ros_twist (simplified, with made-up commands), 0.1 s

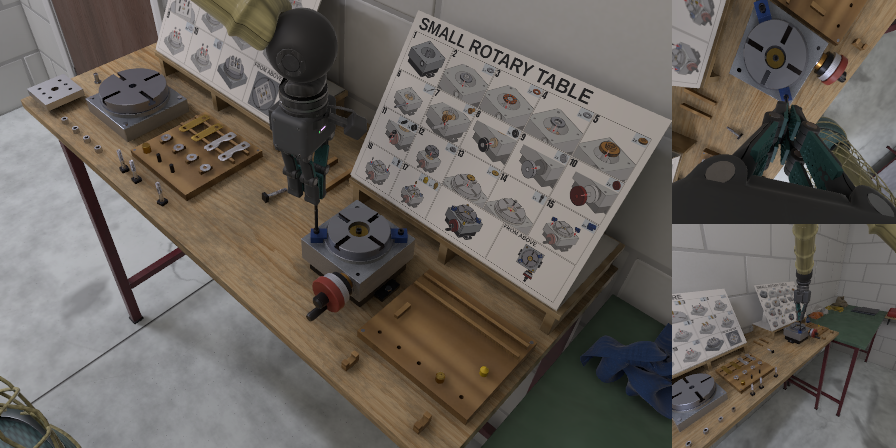R 666 -475 1041, 0 1 -100, -99 -15 0, 4. Base. Camera 181 -946 1650, 53 45 -71, 65 -76 0

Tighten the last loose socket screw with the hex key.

twist: {linear: {x: 0.000, y: 0.000, z: 0.000}, angular: {x: 0.00, y: 0.00, z: 0.00}}
gripper: {position: 0.000}
cmd_vel: {linear: {x: 0.000, y: 0.000}, angular: {z: 0.00}}
